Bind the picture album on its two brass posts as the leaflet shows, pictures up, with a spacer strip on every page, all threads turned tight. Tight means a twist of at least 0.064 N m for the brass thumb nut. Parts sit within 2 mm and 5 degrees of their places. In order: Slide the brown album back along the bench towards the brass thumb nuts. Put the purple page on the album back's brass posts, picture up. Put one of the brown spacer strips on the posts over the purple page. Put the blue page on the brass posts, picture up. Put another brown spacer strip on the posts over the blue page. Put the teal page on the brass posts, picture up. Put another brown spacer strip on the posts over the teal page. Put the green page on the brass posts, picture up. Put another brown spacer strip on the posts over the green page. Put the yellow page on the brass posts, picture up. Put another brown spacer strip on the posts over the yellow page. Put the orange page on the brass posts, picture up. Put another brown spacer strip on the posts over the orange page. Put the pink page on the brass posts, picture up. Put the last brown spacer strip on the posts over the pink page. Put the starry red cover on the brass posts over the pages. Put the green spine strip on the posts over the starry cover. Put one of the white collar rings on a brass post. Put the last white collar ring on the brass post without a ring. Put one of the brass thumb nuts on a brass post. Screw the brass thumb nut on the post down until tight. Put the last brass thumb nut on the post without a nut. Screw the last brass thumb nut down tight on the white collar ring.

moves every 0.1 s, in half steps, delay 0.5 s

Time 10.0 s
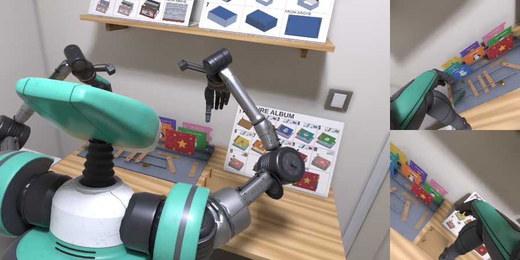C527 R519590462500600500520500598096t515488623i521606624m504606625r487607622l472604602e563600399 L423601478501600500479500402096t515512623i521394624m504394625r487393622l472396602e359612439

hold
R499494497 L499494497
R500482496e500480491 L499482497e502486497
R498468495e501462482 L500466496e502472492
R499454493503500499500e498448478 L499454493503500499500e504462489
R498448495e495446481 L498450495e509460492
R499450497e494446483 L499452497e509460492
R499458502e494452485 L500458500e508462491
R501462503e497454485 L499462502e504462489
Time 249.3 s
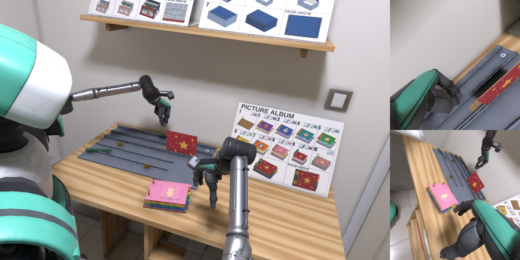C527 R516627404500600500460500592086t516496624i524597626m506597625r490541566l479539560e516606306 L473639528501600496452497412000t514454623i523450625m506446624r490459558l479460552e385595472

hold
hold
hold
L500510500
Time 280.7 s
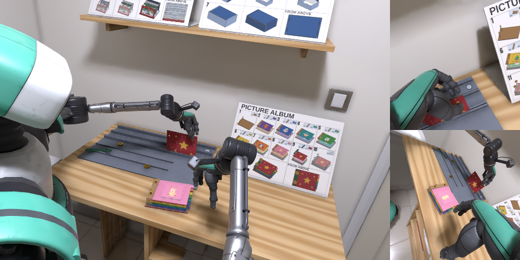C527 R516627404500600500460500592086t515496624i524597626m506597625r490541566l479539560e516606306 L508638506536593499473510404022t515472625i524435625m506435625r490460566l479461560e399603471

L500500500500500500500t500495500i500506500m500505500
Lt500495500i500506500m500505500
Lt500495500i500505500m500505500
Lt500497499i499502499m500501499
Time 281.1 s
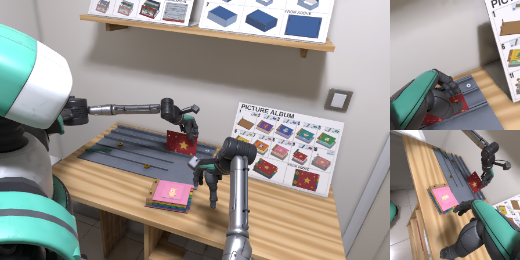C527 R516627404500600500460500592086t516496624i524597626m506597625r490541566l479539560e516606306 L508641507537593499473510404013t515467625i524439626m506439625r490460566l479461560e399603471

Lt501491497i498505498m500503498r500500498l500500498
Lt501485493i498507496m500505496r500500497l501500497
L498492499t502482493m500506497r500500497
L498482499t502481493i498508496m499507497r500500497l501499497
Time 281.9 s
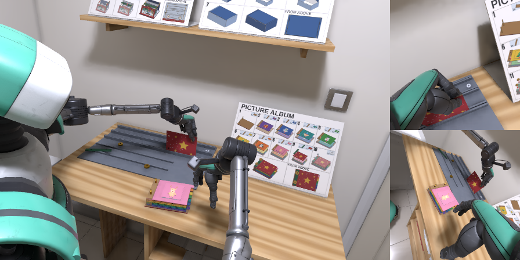C527 R516627404500600500460500592086t516496624i524597626m506597625r490541566l479539560e516606306 L508641507537593499473510404000t515461624i523448626m506447624r490460565l479461558e399603471

L501478498r500499497l500499498
hold
hold
Lr500499499l500499498
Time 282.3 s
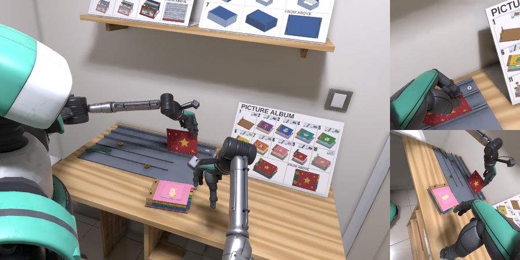C527 R516627404500600500460500592086t515496624i524597626m506597625r490541566l479539560e516606306 L508635507537593499473510404000t515459624i525448626m505447625r490460561l479460555e399602471

hold
L498496492492500502500
L496490482480500503500r499499499
L495484465463502504500
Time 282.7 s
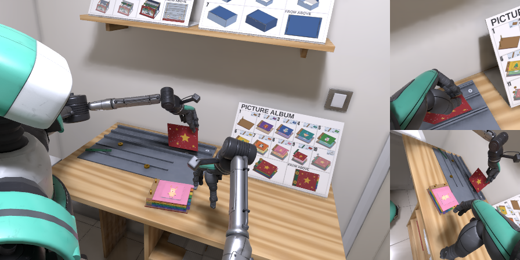C527 R516627404500600500460500592086t516496624i524597626m506597625r490541566l479539560e516606306 L508630507536593499473510404000t515460624i525448625m506447625r490459558l479459553e399601471

L492480449448502510500e520486502
L490474441439502511500
L492474438434504511500
L494482434434504511500
L496494431434504511500
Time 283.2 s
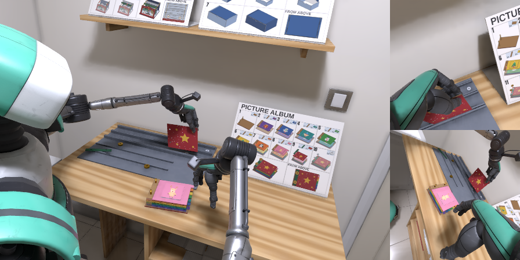C527 R516627404500600500460500592086t515496624i524597626m506597625r490541566l479539560e516606306 L507630505536593493473503404000t515460624i525448625m506447625r490458557l478458551e400601471

L502518428434504511500
L508544424431504512500
L513564420431502512500
L517574418434502511500
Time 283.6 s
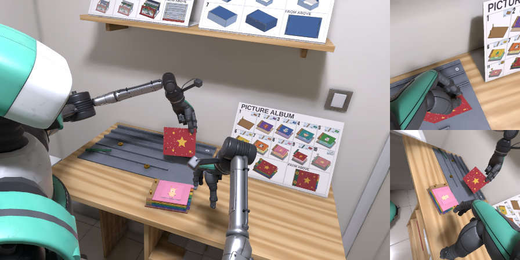C527 R516627404500600500460500592086t516496624i524597626m506597625r490541566l479539560e516606306 L505625492529584455473462412000t515460624i525449625m506447625r490458556l478458551e405599472

L516576419437504510500
L516572424441504510500
L511556440454502508500
L508536458469500506500
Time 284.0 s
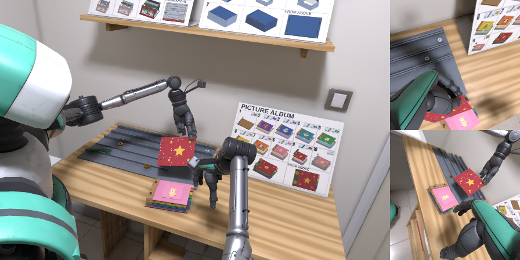C527 R516627404500600500460500592086t516496624i524597626m506597625r490541566l479539560e516606306 L505627475521555419476423441000t515460624i525449625m506447625r490458556l478458551e412603469

L502516480485500503500t503482493m499509496r500499500
hold
L500500500
hold
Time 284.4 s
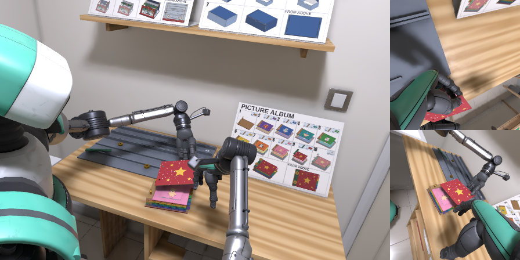C527 R516627404500600500460500592086t515496624i524597626m506597625r490541566l479539560e516606306 L508641458516514402482403484000t515460624i525449625m506447625r490458556l478458551e419614463

hold
L491500500502502501500
L482504499499504502500e489496507
L474510501498506503500
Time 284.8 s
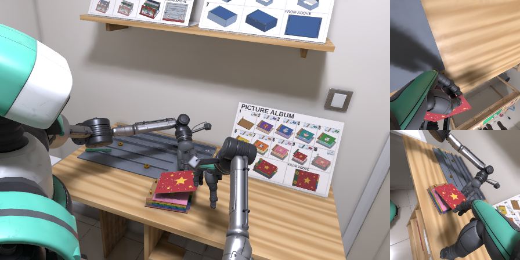C527 R516627404500600500460500592086t516496624i524597626m506597625r490541566l479539560e516606306 L509645452516499401485401498000t515460624i525449625m506447625r490457556l478458551e422617460

L471514502498506503500
L478512499499506502500
L489510499
hold
